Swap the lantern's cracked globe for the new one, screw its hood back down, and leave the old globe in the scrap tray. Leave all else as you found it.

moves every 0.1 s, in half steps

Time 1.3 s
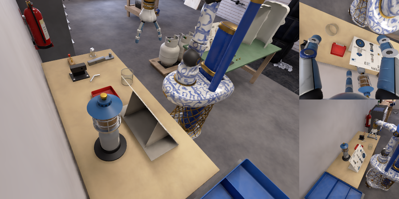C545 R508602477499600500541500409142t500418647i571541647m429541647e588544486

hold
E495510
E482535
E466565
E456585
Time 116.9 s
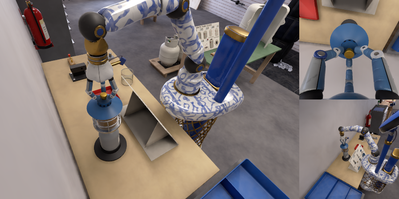C545 R469609361500600501514501401032t500476647i521512646m480512647e530541413

R500500500500562500500
R500500500502562501500
R501500498500560500500
R500500500500560500500
R499500502500562500500
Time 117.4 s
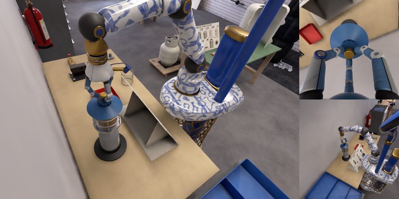C545 R470609361501600501458501409032t500476647i521512646m480512647e532541411

R500498500500562500500
R500498500500552500500
R499500502500528500500
hold
hold
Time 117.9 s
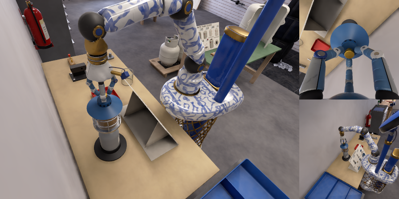C545 R470609361501600501429501430032t500476647i521512646m480512647e533540410

hold
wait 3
Rt500505500i497498500m504497500
Rt500506500i496498500
Rt500506500i496498500m505497500
Rt500506500i496498500m505497500
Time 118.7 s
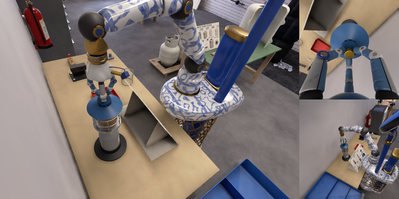C545 R470609361501600501429501430023t500481648i518511647m483510647e533540410

Rt500501499i496498500m501500499
Rt500504498i497498499m504497498
Rt500507496i493496496m509495495
Ri495497497m507496497
Rt500506498
Rt500506498
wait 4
R500498500500488500500
R500498500500458500500
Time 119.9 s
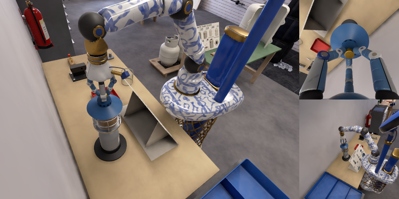C545 R470609361501600501431501427022t500482647i517510646m483509647e533540410

R500500500500432500500
R500500500500422500500i495496497m508496496
R500498500500420500500t500507497i494495497
R498498499500420500500i493495497m510495496
R500498500500420500500t500508497
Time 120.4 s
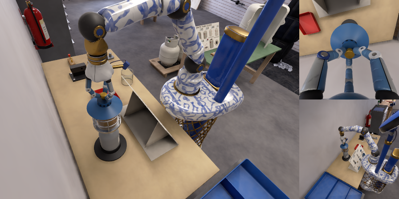C545 R469609361500600501494501400022t500482647i517510646m484509647e531541412

R500498500498420499500
R501500498498420499500i492495496
R501500498500420500500
R501498498500420500500
R500498500501420498500
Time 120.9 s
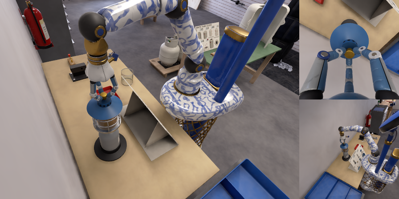C545 R469609361500600501558501418021t500482647i517510646m484509647e529541415

R500500500501420498500
R500500500500422500500
R500500500498422499500
R500500500498420499500
R500498500500420500500
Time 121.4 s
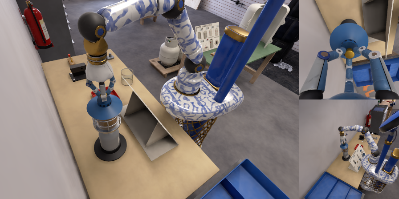C545 R469609361500600500599500486021t500482647i517510646m484510647e526542417

R502498499500420500500
R500500500500420500500
R500500500500420500500
R502500501498422499500
R502498501498434499500
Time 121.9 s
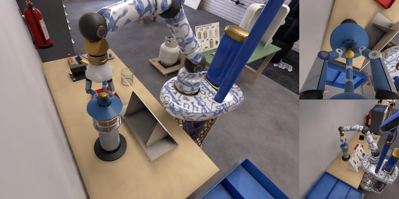C545 R469609360500600500582500557021t500482647i517510646m484510647e524544420

R499498502500464500500
hold
Rt500505498i495497498m506496497
R500500500500500500500
hold
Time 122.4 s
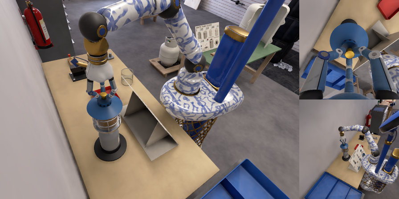C545 R469609360500600500571500570022t500482647i517510647m484510647e523544420

hold
R499498502
R499496502
Re494502507
R500496500
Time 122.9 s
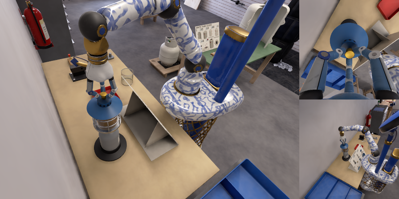C545 R469609360500600500571500570022t500482647i517510647m484510647e523544421

hold
R502496501
hold
R499498502
R499498502
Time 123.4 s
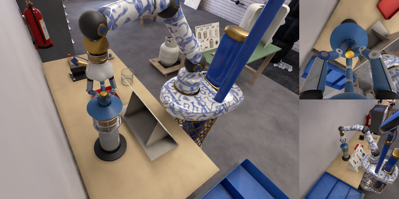C545 R469608360500600500571500570022t500482647i517510647m484510647e523544421

hold
R500496500
hold
hold
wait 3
R500492500
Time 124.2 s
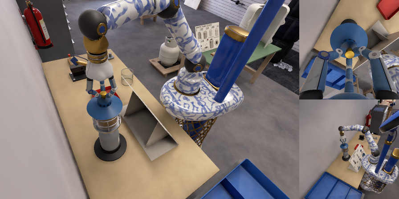C545 R469608360500600500571500570022t500482647i517510647m484510647e523544421

R500484500t500511494i487493493m514492492
R500476500t500519490i478487486m523486485
R502470499500502500500t500524486i471483479m530482478
R512466495500506500500t500527484i468481476m533480474
R522470494500510500500t500526484i469482477m532481475
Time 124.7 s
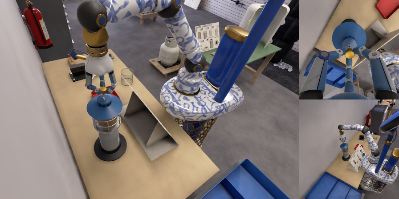C545 R470601360500600500573500569019t500484646i516510646m485509646e524543420

R536480491500518500500t500525485i470483478m530482477
R549492489500524500500t500528483i467481474m533480473
R562502486500528500500t500530480i464479470m536479468
R571506484501530498500t500532478i463478467m538478465
R575506483501532498500
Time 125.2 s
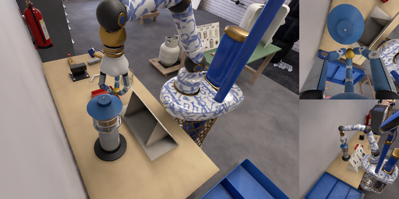C545 R484600357500600500586500551019t500484646i516510646m485509646e533537421

R576506482500534500500t500531479
R575508483500536500500
R575508485501536498500
R575508485501534498500
R575508485500534500500
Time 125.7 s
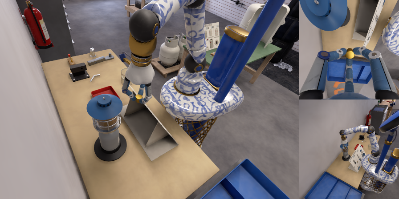C545 R502602353500600500597500523019t500484646i516510646m485509646e547531421

R575508485498534499500
R573508485498534499500
R573508483501534498500
R576510482501534498500
R575510483500534500500
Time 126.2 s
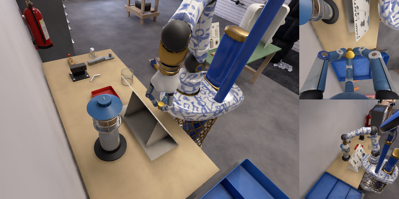C545 R524605348499600500599501488019t500484646i516510646m485509646e557529421

R575508483500534500500
R575508483501534498500
R575508483499534498500
R575508485498534499500
R575506485500536500500
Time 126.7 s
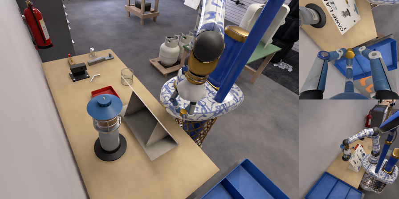C545 R545607344499600500590501457019t500484646i516510646m485509646e564528421

R575508483501536498500
R577510484501534498500
R577516486500534500500
R573522485498534499500
R564534485499534498500
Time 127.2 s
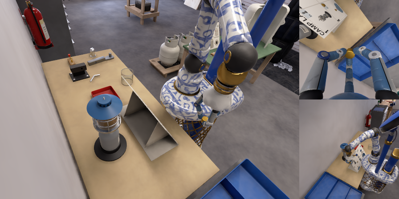C545 R566611340499600500571501430019t500484646i516510646m485509646e565528418

R556546484499536498500
R549556487500536500500
R542562491500534500500
R531566494498530499500
R519570499498524499500
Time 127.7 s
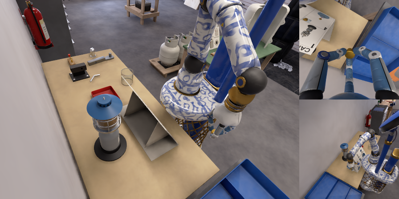C545 R578627336499600501546501411019t500484646i516510646m485509646e561531408

R508574500499514498500
R502578499e474522460
R500578500e476524458
R501576502e483524458
R501574502
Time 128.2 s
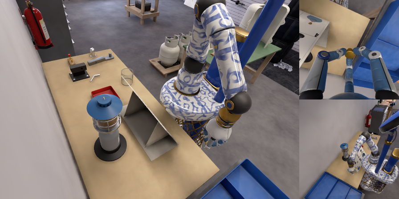C545 R580648336500600501540501409019t500484646i516510646m485509646e555537397

R499572502
R498564501
R499556502
R500548500
R498540499
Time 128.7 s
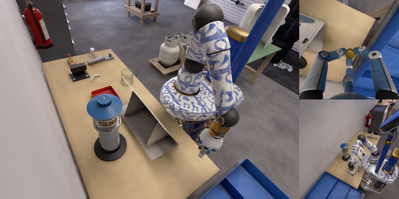C545 R580665336500600500541500409019t500484646i516510646m485509646e553543386

R498526499t501530480i462478467
R500516500
R500514500t501528482i464479470m536479469
R500512500t501523487i469483478m531483477
R502512499t501522488i471484479m529484478
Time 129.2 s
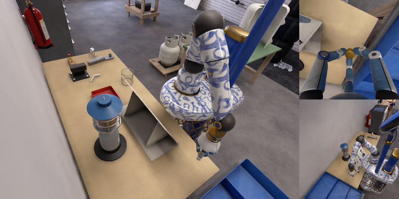C545 R579671336500600500541500409019t500484646i516510646m485509646e553546382

R502512499t501522488
R500512500t501522488
R498510501
R499506502
hold
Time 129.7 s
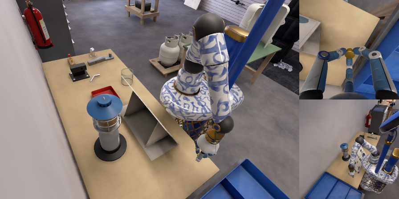C545 R579674336500600500541500409019t500484646i516510646m485509646e554548380

hold
hold
R500506500
R499516502
R498522499
R498526499499500502500
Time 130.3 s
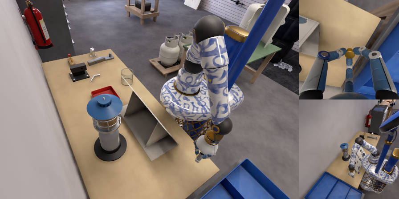C545 R579677336500600500541500409019t500484646i516510646m485509646e554549378

R500534500
R501542502t501524486i469482477m531483476
R499548502t501527484i466481473m534481472
R500550500t501529481i463479468m537479467
R501544498t501531479i462478466m538478465
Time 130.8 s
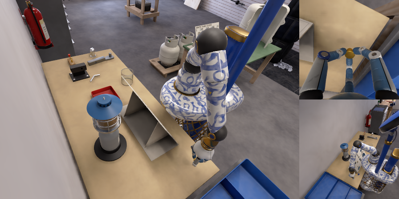C545 R579689336499600500541501409019t500484646i516510646m485509646e557556371

R501536498t501531479
R500524500t501530480
R500516500
R498510501t501528482i464479470m536480469
R499510502t501523487i469483477m531483476
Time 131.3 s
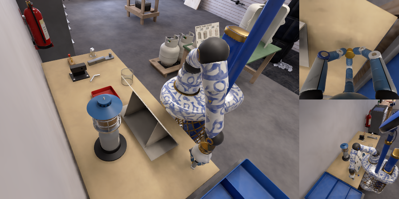C545 R579695336499600500541500409019t500484646i516510646m485509646e559560367

R499510502t501521488i471484479m529484478
R500510500t501522488
R500510500t501522488
R500510500
hold
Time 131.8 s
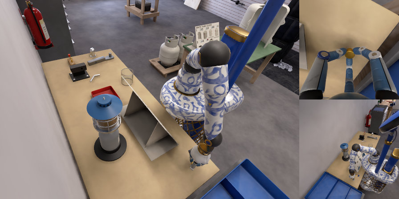C545 R579699336499600500541500409019t500484646i516510646m485509646e560562365

hold
hold
R500500500
R500502500
R499504502
R501504502t501522488
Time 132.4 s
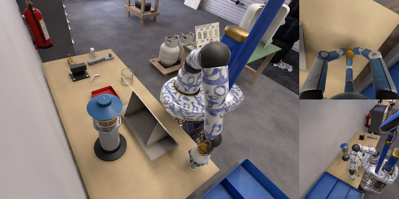C545 R579699336499600500541500409019t500484646i516510646m485509646e560563365

R502504501t501522488
R500504500t501522488
R498504501t501522488
R498504501t501522488
R500504500t501522488
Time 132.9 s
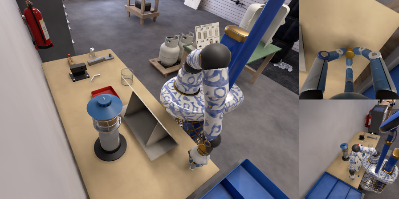C545 R579701337499600500541500409019t500484646i516510646m485509646e561564364

R501504498t501522488
R500502500t501522488
R499502502t501522488
R500502500t501522488
R500504500t501522488
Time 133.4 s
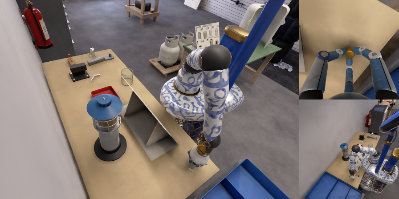C545 R579702336499600500541500409019t500484646i516510646m485509646e561564363

R500504500t501522488
R499504502t501522488i470484479
R499504502t501522488
R499504502t501522488
Rt501522488
